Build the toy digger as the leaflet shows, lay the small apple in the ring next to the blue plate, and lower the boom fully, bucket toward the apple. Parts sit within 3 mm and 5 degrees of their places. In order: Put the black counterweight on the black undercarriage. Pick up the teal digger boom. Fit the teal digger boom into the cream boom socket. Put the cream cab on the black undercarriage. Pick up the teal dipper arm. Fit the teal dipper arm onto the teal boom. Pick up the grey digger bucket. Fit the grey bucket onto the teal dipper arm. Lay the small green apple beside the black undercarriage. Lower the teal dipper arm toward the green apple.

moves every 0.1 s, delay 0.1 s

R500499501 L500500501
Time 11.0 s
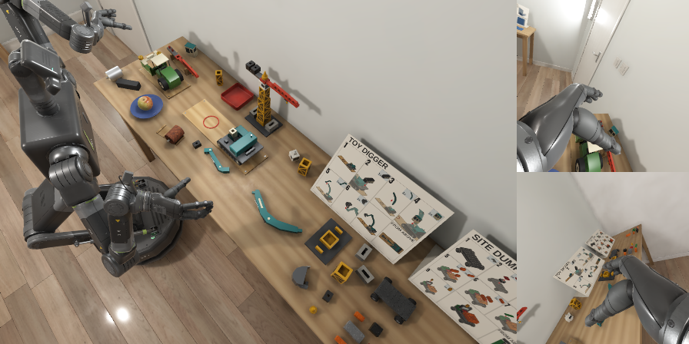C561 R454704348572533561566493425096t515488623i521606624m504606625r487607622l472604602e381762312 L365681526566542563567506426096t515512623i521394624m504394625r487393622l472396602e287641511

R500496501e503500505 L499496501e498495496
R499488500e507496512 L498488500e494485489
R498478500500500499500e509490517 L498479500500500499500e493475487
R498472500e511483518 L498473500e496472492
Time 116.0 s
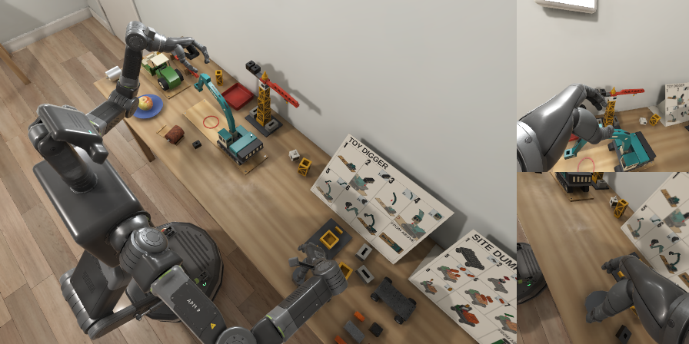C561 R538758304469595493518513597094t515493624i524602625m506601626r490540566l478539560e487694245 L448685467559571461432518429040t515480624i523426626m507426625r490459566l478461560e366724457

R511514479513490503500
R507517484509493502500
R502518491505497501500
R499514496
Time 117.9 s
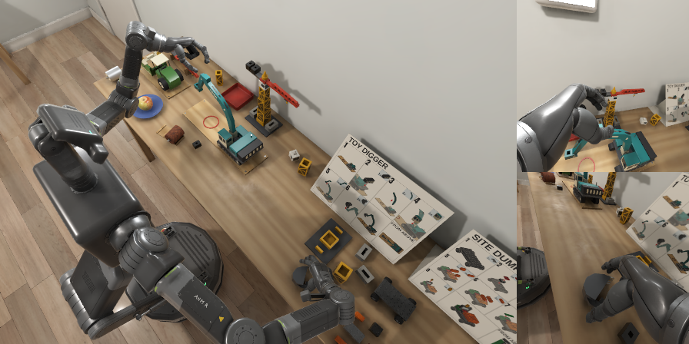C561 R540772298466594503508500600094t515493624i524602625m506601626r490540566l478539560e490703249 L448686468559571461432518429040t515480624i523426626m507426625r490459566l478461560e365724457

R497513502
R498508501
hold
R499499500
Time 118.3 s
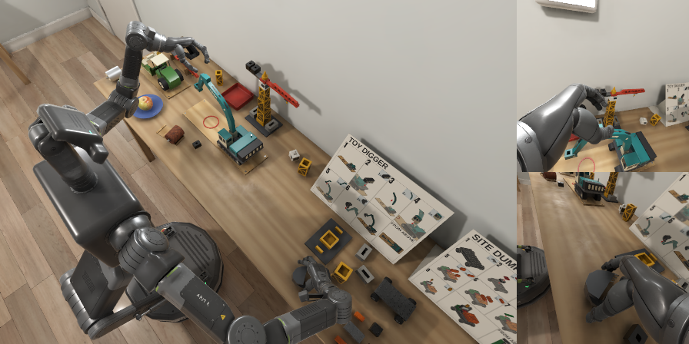C561 R540776299466594503507500600094t515493624i524602625m506601626r490540566l478539560e490705250 L448686468559571461432518429040t515480624i523426626m507426625r490459566l478461560e365724457

Rt500503500i500497500m500498500
Rt500508500i500492500m500492500
Rt500512500i500488500m500489500
Rt500511500i500489500m500489500
Rt500511500i500489500m500488500
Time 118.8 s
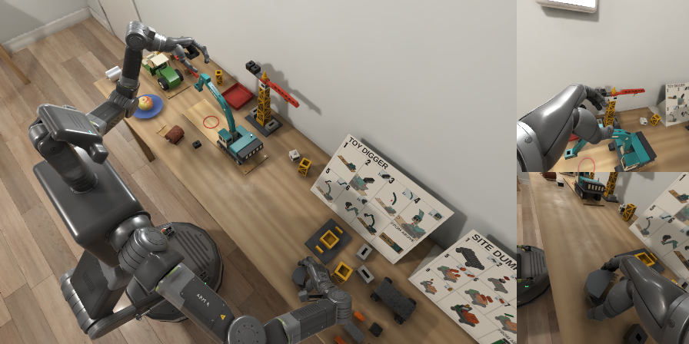C561 R540776298466594503507500600075t515502625i524592626m506592626r490540566l478539560e490705250 L448686468559571461432518429040t515480624i523426626m507426625r490459566l478461560e365724457

Rt500510500i500489500m500488500
Rt500507500i500499500m500498499l501500499
Rt500517499i499498500m500495499r500500497l501500497
Rt501524498i499496500m500492498
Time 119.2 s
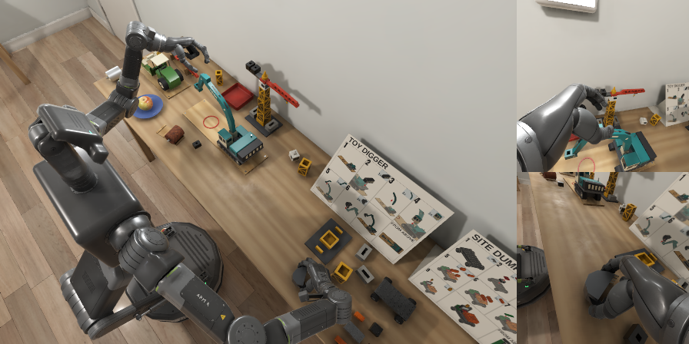C561 R540776298466594503507500600067t515505624i524585626m506588626r490540566l479539559e490705250 L448686468559571461432518429040t515480624i523426626m507426625r490459566l478461560e365724457

Ri499493500r500500497
R499497500t501523498i499489499m500486498r500500497l501500498
R498492501t501522498l501500498
R498484503r500500497l500500498
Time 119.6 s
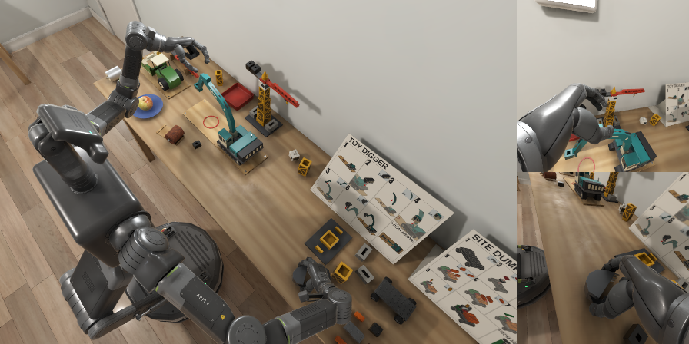C561 R540776298466594503507500600065t515508624i524586625m506589625r490540562l479539556e490704250 L448686468559571461432518429040t515480624i523426626m507426625r490459566l478461560e365724457

R495476507499500501500r500501497l500500498
R491472513498501502500
R484472525496502506500r500501497l500501498
R478475536494503509500
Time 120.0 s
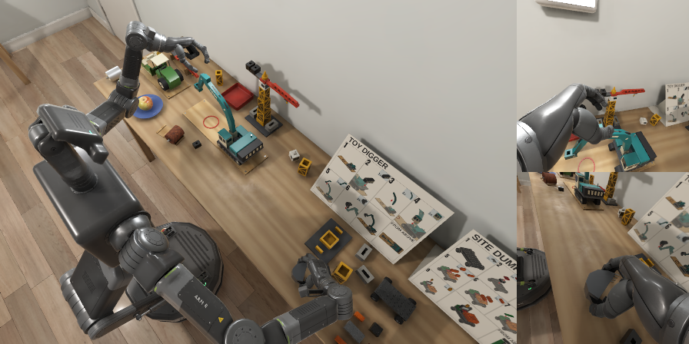C561 R537767302464593501508502600065t515508624i524586625m506589625r490541559l479539554e489700248 L448686468559571461432518429040t515480624i523426626m507426625r490459566l478461560e365724457

R474480543493503510500
R472482545493503509500r500501499l500501498e507501509
R471483545494503509500
R471483546495503508500
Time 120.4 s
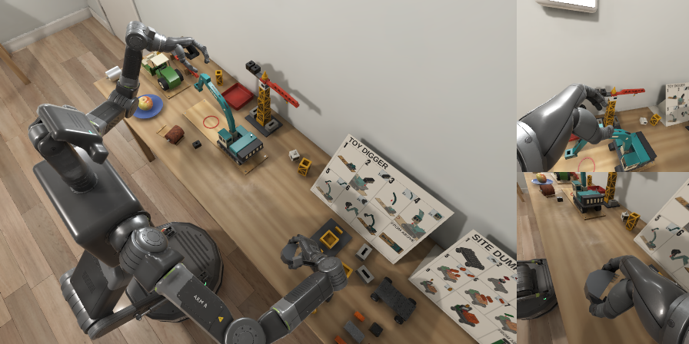C561 R527759319452587494511513599065t515508624i524585625m506589625r490542557l478541552e492701251 L448686468559571461432518429040t515480624i523426626m507426625r490459566l478461560e365724457

R470484546495503507500r500501499
R471483546496503506500 L499500499501500499500t500503500i501497499m500497500
R470482546496502506500 L499503493504503495500t500509500i501492499m500492500
R470483546497502506500 L499508486507507491500t500513500i500488500m500487500
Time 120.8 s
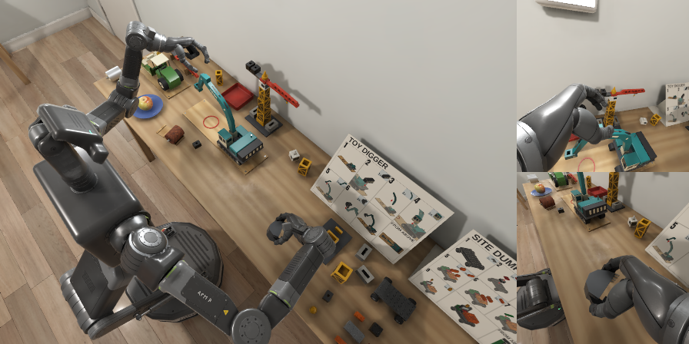C561 R515752338443582490513521597065t515508624i524585625m506589625r490543556l478541551e496705258 L448686467559571462432520430042t515482624i524424625m507424625r490459566l478461560e365726457

R471483545497502505500 L500514476508508490500
R470483545497502505500 L501518467507508491500
R471483544496502505500e513505532 L502522460506507492500i500498500
R470484545496502505500e513503536 L503525456506506492500
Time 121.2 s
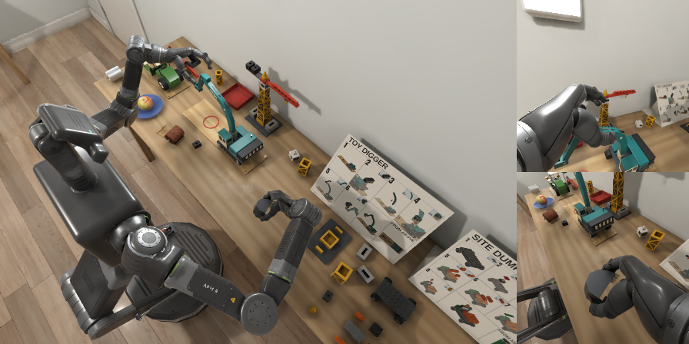C561 R503745357437576488513526596065t515508624i524585625m506589625r490543556l478541551e501708270 L449692457564567462428535440065t515493624i523413626m507412625r490459566l478461560e361739450

R471483545497502505500 L503526455506506493500
R471484545497502505500 L502525455505505494500
R471484544496502506500 L503525455505505494500
R471483545496503506500 L503525455505506493500
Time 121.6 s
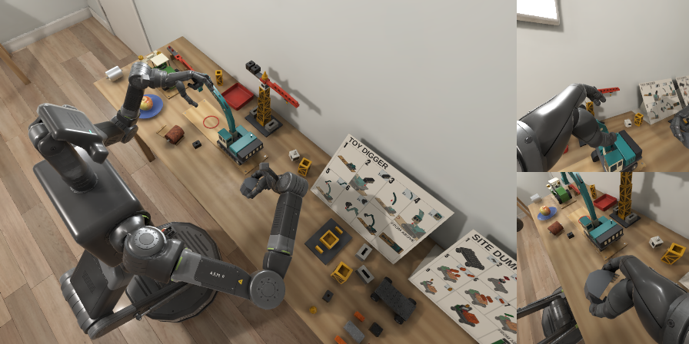C561 R492739375431571485513533594065t515508624i524585625m506589625r490543556l478541551e505710286 L451703439568563463428547449066t515494624i523413626m507412625r490459566l478461560e357752438

R470483545495503507500 L503525456506507492500
R471484544495503507500 L502523460506507492500
R472485542494503508500e500496545 L506521466506506493500
R475486539494503508500 L510518474505505494500
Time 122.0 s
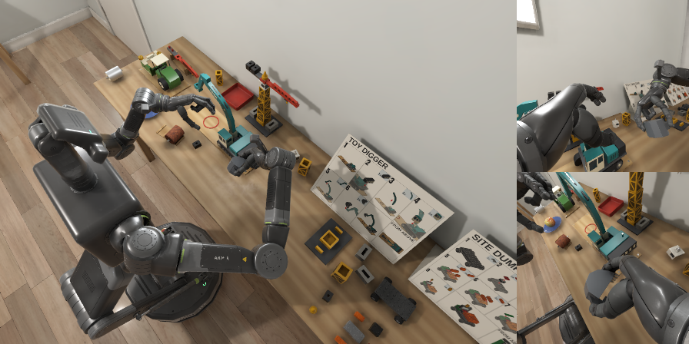C561 R480732394424562483513541590065t515508624i524585625m506589625r490543556l478541551e506710305 L452713422571559461430558460066t515494624i524413626m507412625r490459566l478461560e352761425

R478488534494503509500 L513516481
R481490529494504510500 L513513488
R486493522493504511500 L508507493
R489495515492504511500
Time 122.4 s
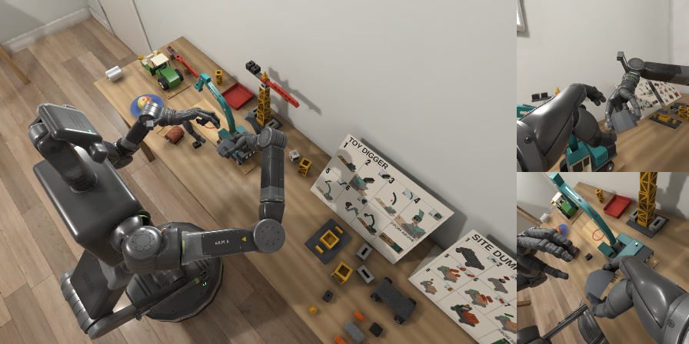C561 R471728407415549482511551586065t515508624i524585625m506589625r490543556l478541551e504710319 L458719415572557461431563464066t515494624i524413626m507412625r490459566l478461560e353764419

R494497508495503507500
R497498502498502503500
hold
R500499499
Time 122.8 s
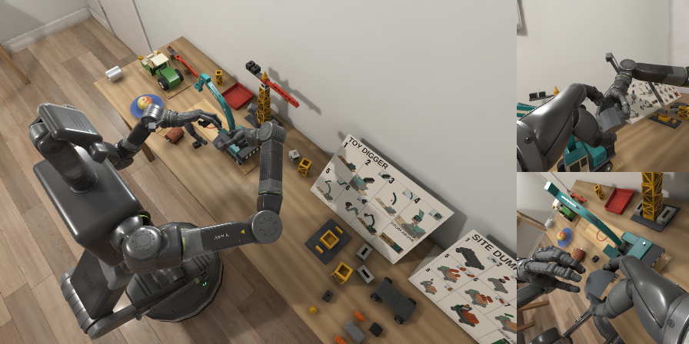C561 R469727410410540482509557582065t515508624i524585625m506589625r490543556l478541551e504710322 L458719414572557461431563464066t515494624i524413626m507412625r490459566l478461560e353764419

hold
hold
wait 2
R499499498
hold
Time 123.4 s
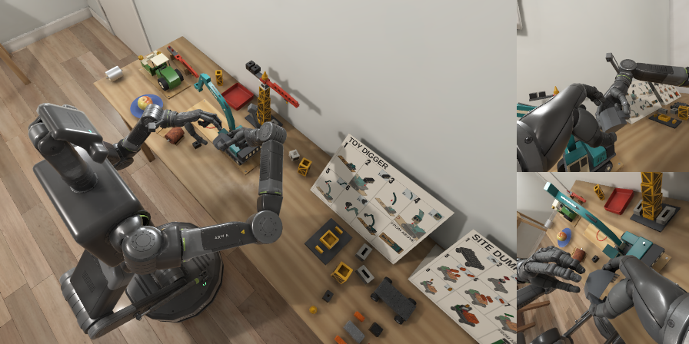C561 R469727410410541482509557582065t515508624i524585625m506589625r490543556l478541551e504710322 L458719414572557461431562464066t515494624i524413626m507412625r490459566l478461560e353764419

hold
hold
L508506496500501500500
L516513492
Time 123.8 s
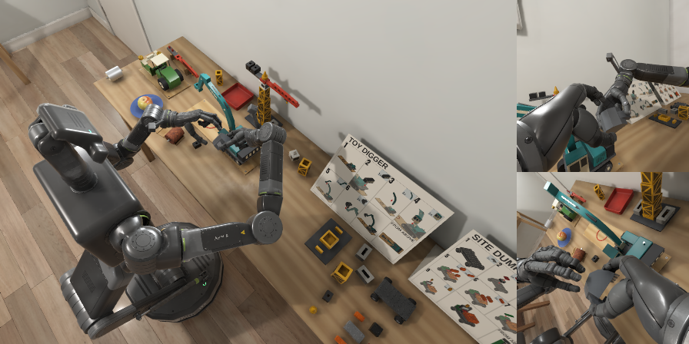C561 R469727410410541482509557582065t515508624i524585625m506589625r490543556l478541551e504710322 L459720414572557461431563464066t515494624i524413626m507412625r490459566l478461560e353765419

L520516488
L518514488
L511508492
hold
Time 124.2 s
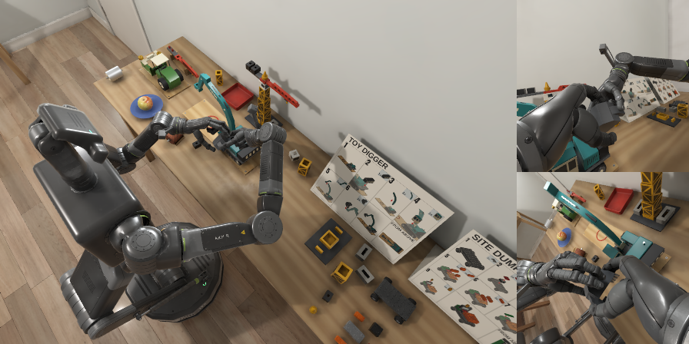C561 R469727410410541482509557582065t515508624i524585625m506589625r490543556l478541551e504710322 L466726410572557460430562465066t515494624i524413626m507412625r490459566l478461560e357766414

hold
R499499500 L499499500t500496500i500502500m500503500
Lt500490500i500508500m500508500
Lt500487500i500511500m500512500
Lt500488500i500512500m500512500
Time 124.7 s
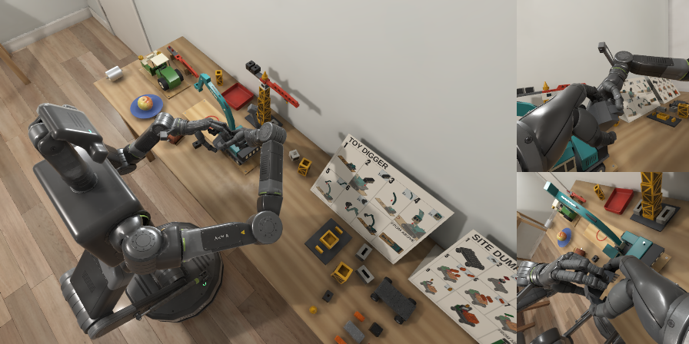C561 R469727410410541482509557582065t515508624i524585625m506589625r490543556l478541551e504710322 L466726410572557460430562465056t515488624i524417626m507417625r490459566l478461560e357766414

Lt500490500i500512500m500512500
Lt500491500i500511500m500510500
Lt500496499i500502499m499502499l501499499
Lt501486497i499505498m499504497r500500497l501499498
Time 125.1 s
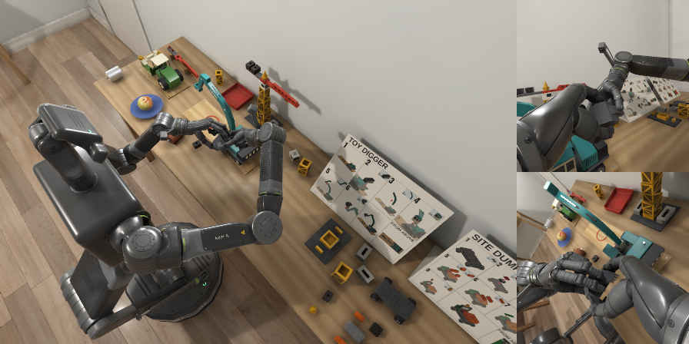C561 R469727410410541482509557582065t515508624i524585625m506589625r490543556l478541551e504710322 L466726410572557460430562464040t515482625i524427626m507427626r490459566l479461560e357766414

Lt502479494i499508497m499507496l501500497
Lt502480495m500509497r500500497l501500497
Lt502480495i499512498m500512497r500500497
Lr500500497l501500498
Ll500500498
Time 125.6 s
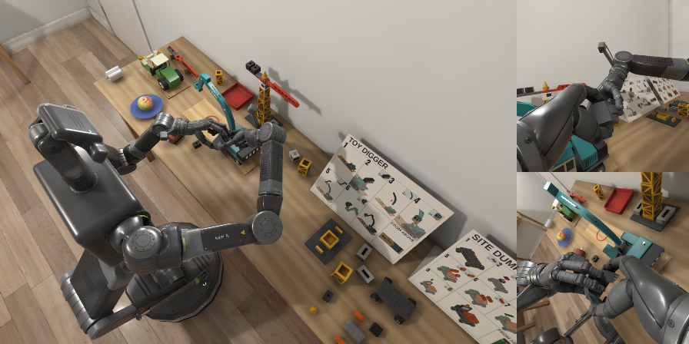C561 R469727410410541482509557582065t515508624i524585625m506589625r490543556l478541551e504710322 L466726410572557460430562465039t515479624i524426625m507426625r490459561l479461555e357766414

Lr500500497l500500498
hold
Rt500523498i500490500m499487499l500501500 Lr500499497l500499498
Rt500512499i500495500m500493499
Rt501500500i499500500m501500500l500499500
Rt500499500i500501500m500501500l500499500 Lr500499498l500499499
Rt500499500i500502500m500502500
Rt500499500i500502500m500502500
Rt500498500i500503500m500503500
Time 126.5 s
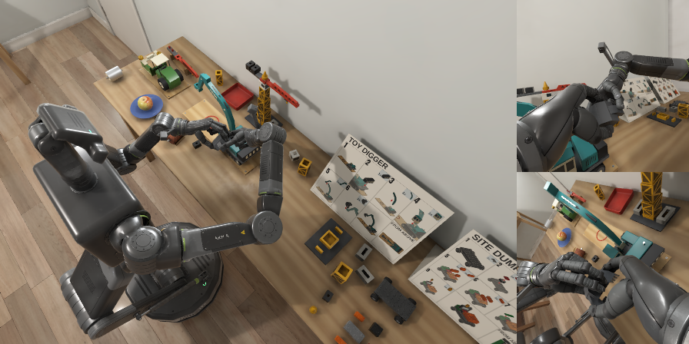C561 R469727410410541482509557582070t515505624i524588625m506591625r490543556l478541551e504710322 L466726410572557460430562465039t515480624i524426625m507426625r490458556l478459552e357766414

Rt500491500i500509500m500508500r500500503l501500501
Rt500487500i500510501m500512500r500499504l501499505
Rm500508500r500498507l501499504
Rt500495500i500505500m500503500
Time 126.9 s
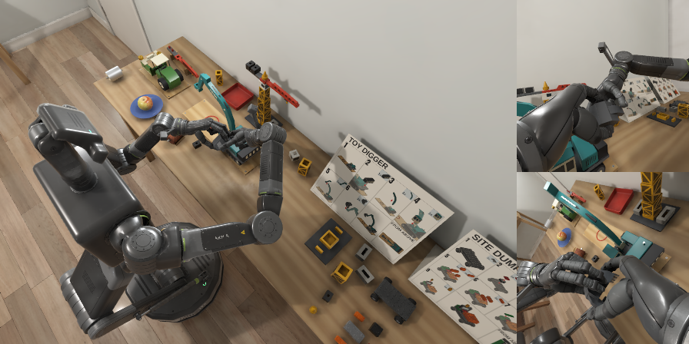C561 R469727410410541482509557582093t515493624i524599626m506602625r490541560l478540554e504710322 L466726410572557460430562465039t515480624i524426625m507426625r490458556l478459552e357766414

Rr499501503l501498503
Rr500500502l501498503
R505496501r500500502
R515492503l500500502
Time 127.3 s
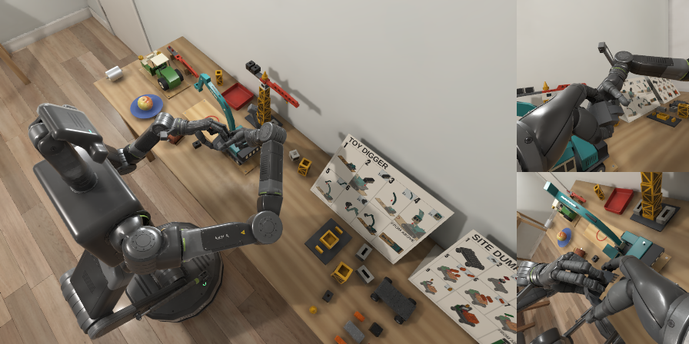C561 R470726410410541482509557582094t515492624i524601626m506602625r490541564l479538558e504710322 L466726410572557460430562465039t515480624i524426625m507426625r490458556l478459552e357766414

R523488504r500500502
R526487505r500499501
R520486504501499498500l500501501 L497497504496500501500
R510487503504498493500 L494493511489499503500
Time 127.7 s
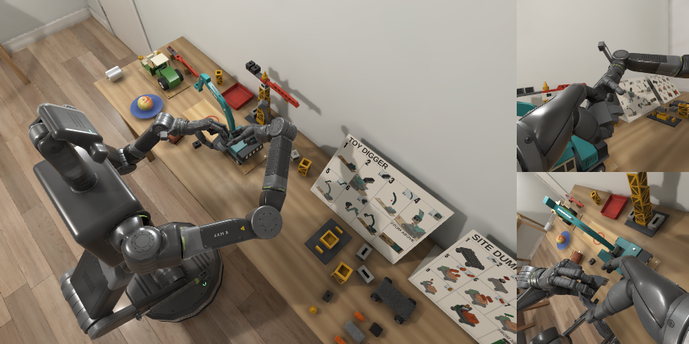C561 R480722412411541482509556582094t515492624i524601626m506602625r490540566l479538559e503706326 L466726411571557459430561463039t515480624i524426625m507426625r490458556l478459552e357766414

R499489501507497488500 L488488522485498505500e503496509
R491491499509496485500e505489492 L482484531485498506500e500492518
R486493497509496484500t500505500i500496500m500495500 L475485538486499506500e490489523
R483494497510496484500t500511500i500490500m500489500 L467489540487499505500e479489522
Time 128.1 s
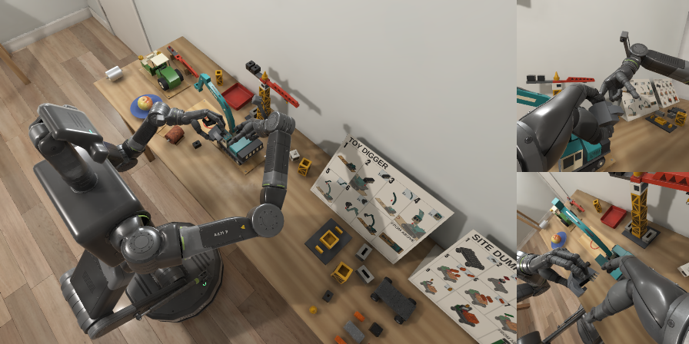C561 R478719412421559483515545588092t515493625i524600626m506601625r490540566l479539559e505702324 L460721422568553450427547451039t515480624i524426625m507426625r490458556l478459552e356764420

R481495498510496483500t500511500i500490500m500488500 L459494539488498504500e468491516
R480496499510495483500t500510499i500491499m500488500 L454500536489498504500e462493509
R479495500510495483500t500511500i500491500m500488500 L452505533490499504500e460494503
R479495502510496484500t500512500i500490500m500488500 L452509531491499503500e461495498
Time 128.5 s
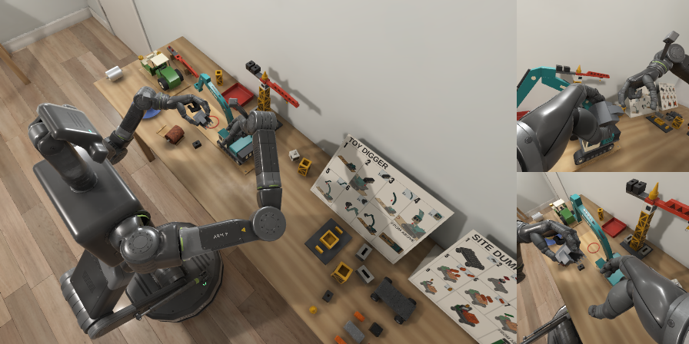C561 R471718412439578488517528594064t515507624i524587625m506585625r490540566l479539559e506699321 L442720437566548443426534442039t515480624i524426625m507426625r490458556l478459552e342760425

R479495504510496484500t500512500i500488500m500489500 L454511531491499503500e465495497
R479495506510495483500t500503500i500495500m500495500 L457511535491499504500e472493499
R479495507510495483500t500502500i500495500m500497500 L464510541491499504500
R479495509511495483500t500499500i500499500 L471509547491499504500
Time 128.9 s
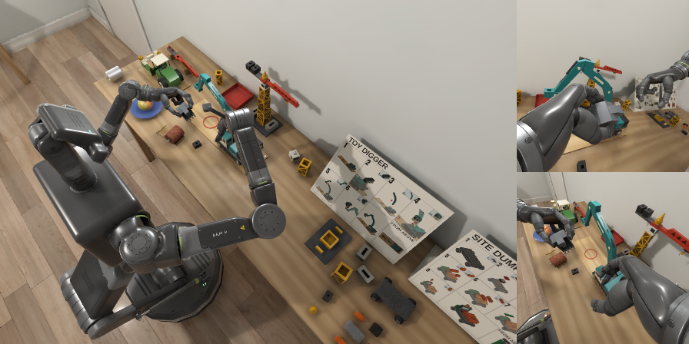C561 R463717415460592497516510598046t515516625i524577626m506576625r490540566l479539559e506695323 L425724452565544438425522437038t515480624i524426625m507426625r490458556l478459552e330758424

R479497511510496484500t500506499i500496499m500497499r500500499l500500499 L480507552491499503500
R478496513511496484500t500501500i500499500m500499500r500500501l501500500 L488504556492499503500
R478496514510496484500t500503500i500497500m500498500r500501500 L496503556492499503500
R477495516510495483500t499500500i500501500m500501500r500500501l500500501 L503501555493499504500
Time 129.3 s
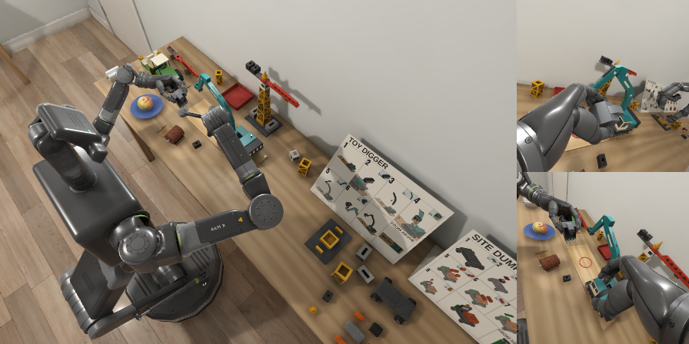C561 R456716422482598509510493599041t515518624i524574626m506574625r490540566l479539559e504692329 L419727474564538434425511434038t515480624i524426625m507426625r490458556l478459552e332751435

R477495518510495483500m500501500 L508500550493499503500
R478496519511496484500i500501500 L511499545494499503500
R478496519511496484500 L515500535495499503500
R479496519511495483500 L519500523497499502500
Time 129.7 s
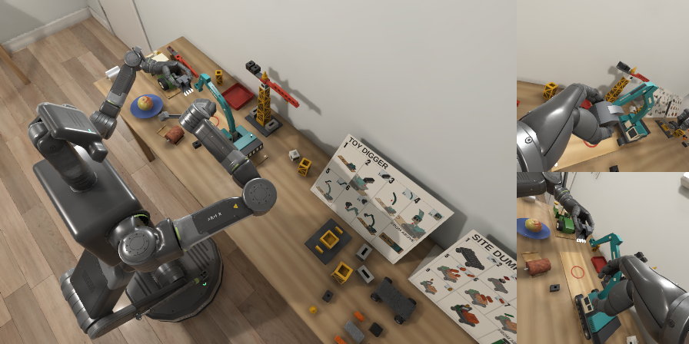C561 R447715431504597522501478598041t515519624i524575625m506575625r490540566l478539560e499689339 L423727493563535430425502434038t515480624i524426625m507426625r490458556l478459552e341742447

R481497520510495483500e485490524 L520501509
R482497520510496483500 L517501498
R484497520511496483500 L510499493500499500500
R485498519511495484500
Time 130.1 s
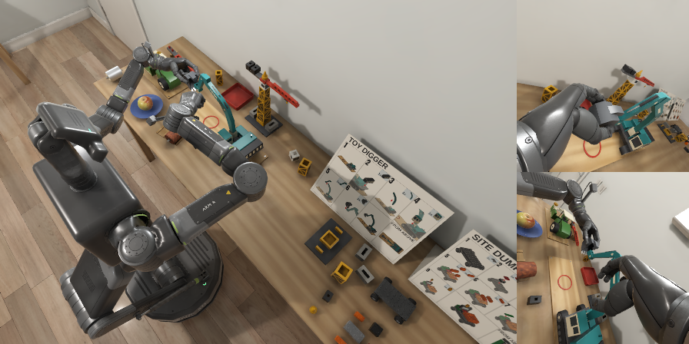C561 R441714440525590536488466593041t515519624i524575625m506575625r490540566l478539560e493686349 L430728495563534430426500433038t515480624i524426625m507426625r490458556l478459552e346740448

R487498519510495484500 L501499497
R489498519510496484500
R491498520511496483500
R492499519511495483500
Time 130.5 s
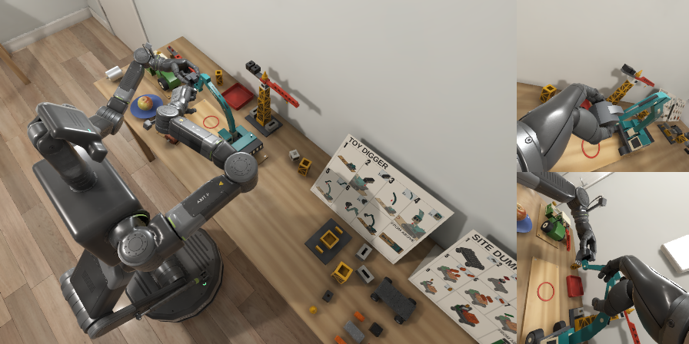C561 R437713449542576550473458587041t515519624i524575625m506575625r490540566l478539560e487686356 L430728494563534430426500433038t515480624i524426625m507426625r490458556l478459552e346741448

R494499519511495483500e487499513
R495500519510496483500e488502512
R498499519510496483500e490515510
R498501518510495484500e493529507
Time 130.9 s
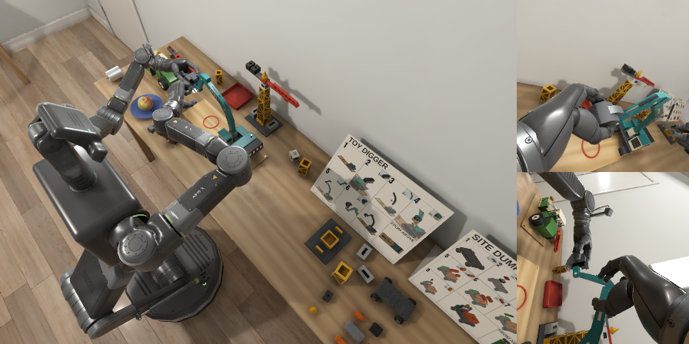C561 R435712458555556562457455578041t515519624i524575625m506575625r490540566l478539560e483688360 L430728494563534430426500433038t515480624i524426625m507426625r490458556l478459552e346741448

R501501520511495484500e493535505
R504502522511495483500e492537504
R508503525509496485500e491535503
R511505527507497490500e490526504
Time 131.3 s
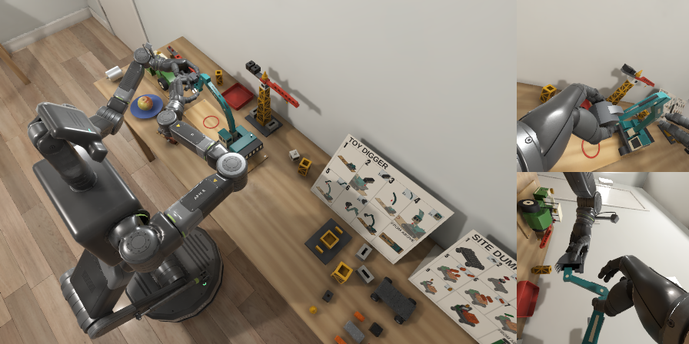C561 R437713468560534572442457569041t515519624i524575625m506575625r490540566l478539560e480702362 L430728494563534430426500433038t515480624i524426625m507426625r490458556l478459552e346741448

R513505526504498494500
R513505521 Lt501479496m500510498r499499500l500499499
R510503513
hold
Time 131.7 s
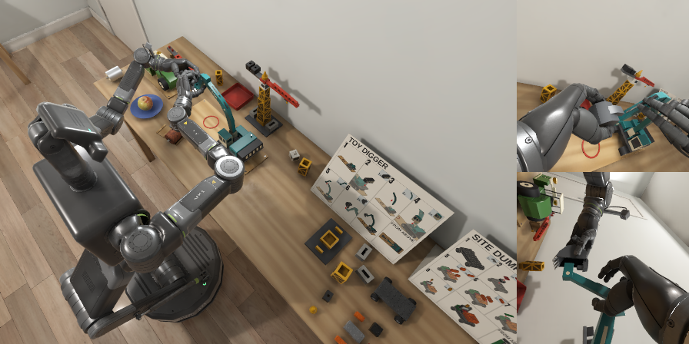C561 R442715478561528574439458567041t515519624i524575625m506575625r490540566l478539560e477705363 L430728494563534430426500433039t515480624i524426625m507426625r490457556l478458551e346741448

hold
R500499498
Rt500505500i500494500m500495500
Rt500511500i500489500m500489500
Rt500511500i500488500m500488500
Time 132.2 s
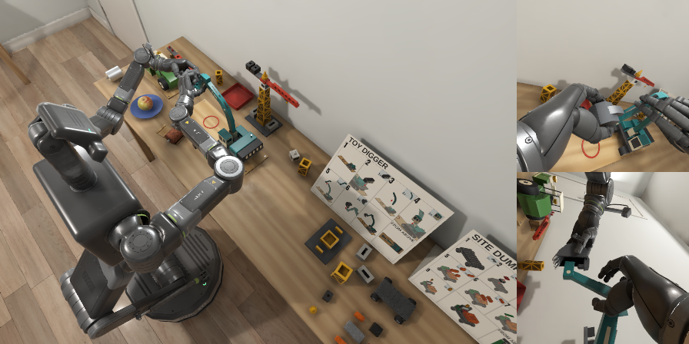C561 R442715478561528574439458567036t515521624i524572626m506572625r490540566l478539560e477706363 L430728494563534430426500433039t515480624i524426625m507426625r490457556l478458551e346741448

Rt500510500i500487500m500488500
Rt500510501i500499500m500501500
Rt501503499i499497498m500498498r500500499l500500499
Rt502511496i498494497m499494497r500500497l501500497
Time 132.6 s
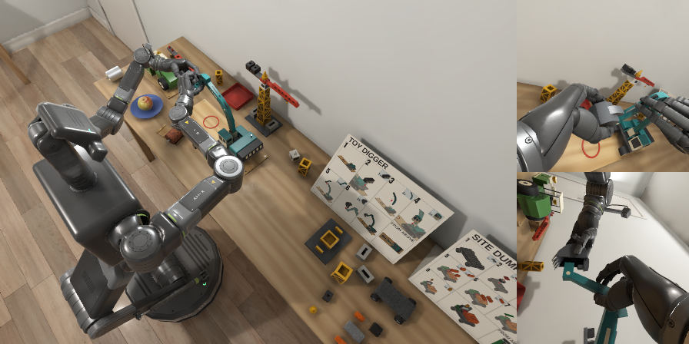C561 R442715478561528574438458566021t515530626i525565627m507566626r490540566l478539560e477706363 L430728494563534430426500433039t515480624i524426625m507426625r490457556l478458551e346741448

Rt502517492i498488496m499488495
Rr500500497
Rt502518493i498486496m500488495r500500497l501500497
Rt502518494r500500497
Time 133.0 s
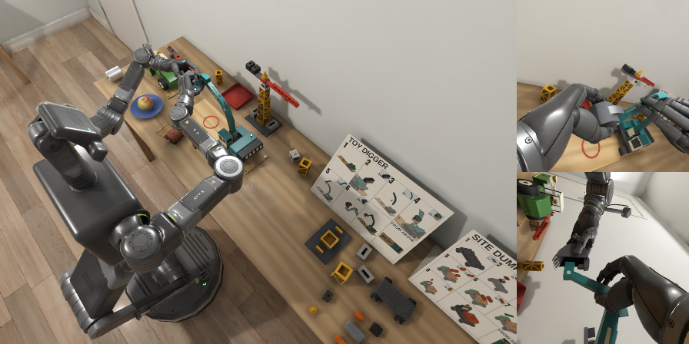C561 R442715478561528574438458566018t515531623i524564625m506564625r490540563l479539556e477706363 L430728494563534430426500433039t515480624i524426625m507426625r490457556l478458551e346741448

Rm500489496r500500497
Ri498488496r500500497l500500498
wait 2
Rt502519494r500501498l500501498
hold
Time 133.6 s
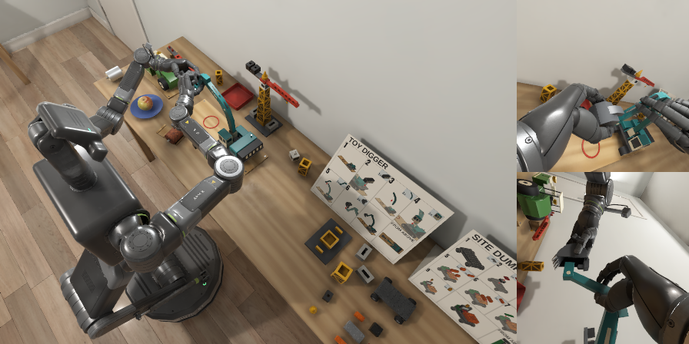C561 R442715478561528574438458566018t515531624i524564625m507564625r491540558l479540552e477706363 L430728494563534430426500433039t515480624i524426625m507426625r490457556l478458551e346741448

L501497497
Rr499501499l500501499 Lt503479495m499511497
hold
hold
Rr500502499l500501500 L501500497502500502500
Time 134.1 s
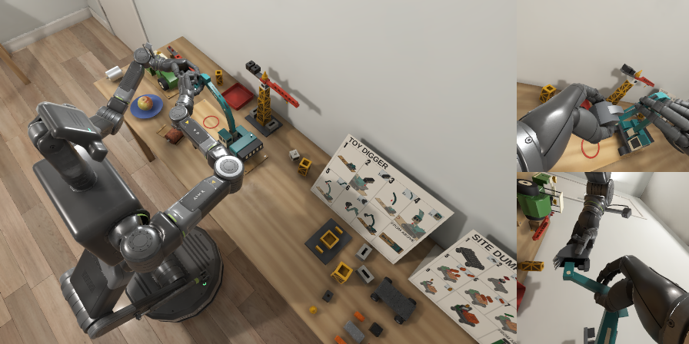C561 R442715478561528574438458566018t515531624i524564625m507564625r490541557l478541551e477706363 L430728494563534430426500433039t516480624i524426625m506427625r490457556l478458551e346741448

L502501495503499503500
L502501495
L501502497
L500502499
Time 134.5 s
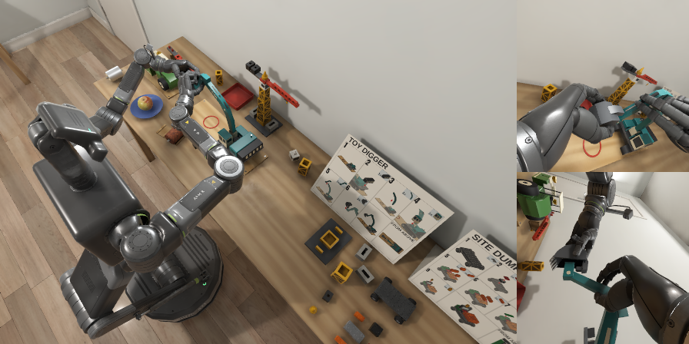C561 R442715478561528574438458566018t515531624i524564625m507564625r490543556l478542551e477706363 L431729493563537432427500432039t516480624i524426625m506427625r490457556l478458551e345741447

L500503499
L500504498
L500506498
Lt500478495
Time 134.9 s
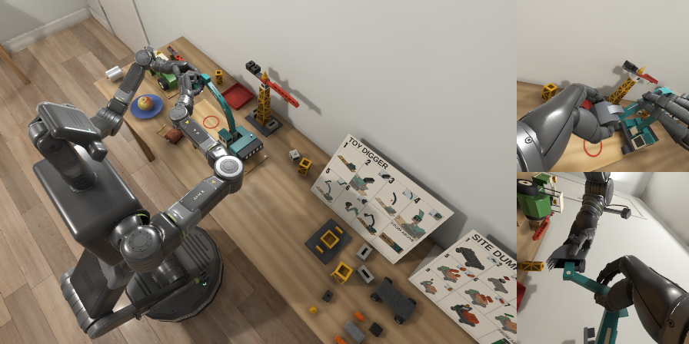C561 R442715478561528574438458566018t515531624i524564625m507564625r490543556l478542551e477706363 L431731493563537432427500432039t516480624i524426625m506427625r490457556l478458551e345742447

hold
L501499498
hold
hold
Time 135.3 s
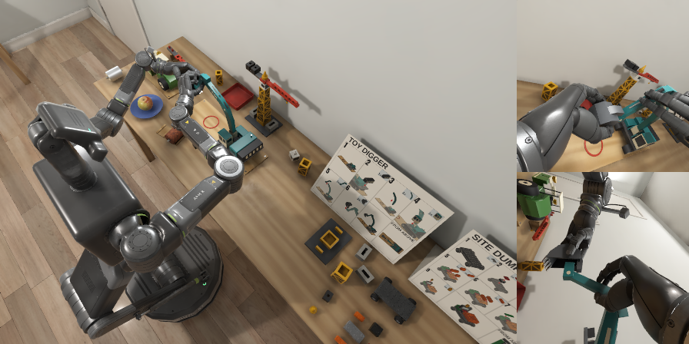C561 R442715478561528574438458566018t515531624i524564625m507564625r490543556l478542551e477706363 L431732493563537432427500432038t515480624i524426625m506426626r490457556l478458551e345742447

L500500498
L500503498
L500507498
L500509498
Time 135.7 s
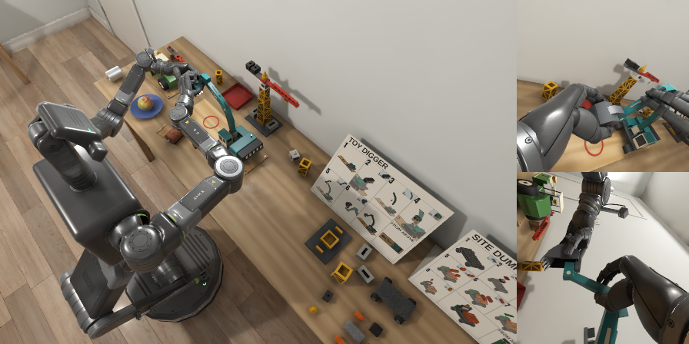C561 R442715478561528574438458566018t515531624i524564625m507564625r490543556l478542551e477706363 L431733493563537432427500432038t515480624i524426625m507426626r490457556l478458551e345743446

L500511498500500501500
L501511498
R502497497501501500500 L501509497
L501506497
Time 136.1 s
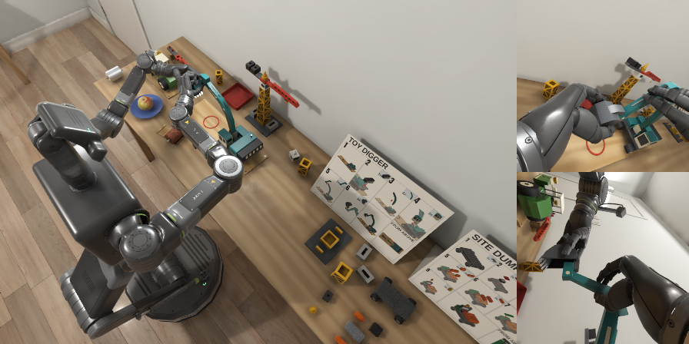C561 R442716479560529574438458566018t516531624i524564625m507565626r490543556l478542551e477706364 L430736494563536432427501432039t518480624i524426625m507427625r490457556l478458551e345743446

Rt500518494m499487495 L502498496
L502490496
L502487496
L501487497
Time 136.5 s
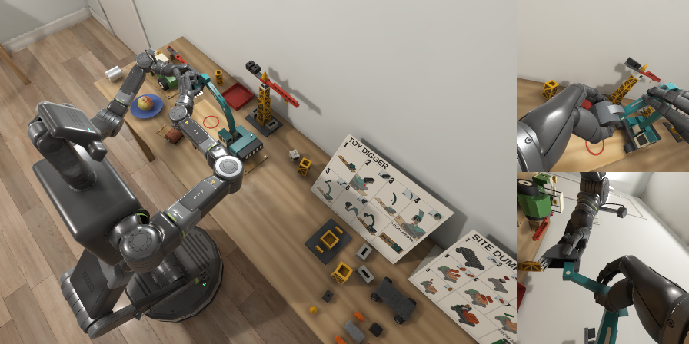C561 R442715478561528574439457566018t515531624i524564625m507564626r490543556l478542551e477706363 L431733493563537432427499432038t515480624i524426625m506426626r490457556l478458551e345743447

hold
L500492498
hold
hold
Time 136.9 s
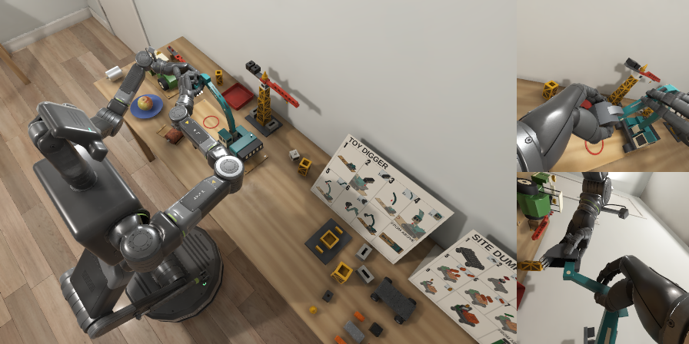C561 R442715478561528574439457566018t515531624i524564625m507564626r490543556l478542551e477706363 L431732493563538432427499432038t514480624i523427625m506426626r490457556l478458551e345742447

hold
Rt500510498i499494499m499494498 L500497498
Rt501500500i500499500m500499500 L500500498t502484497i499508499m501508498
Rt500499500i500501500m500501500 Lt501494499i500503499m500503499
Rt500499500i500502500m500501500 L500500498t500501500i500499500m500499500
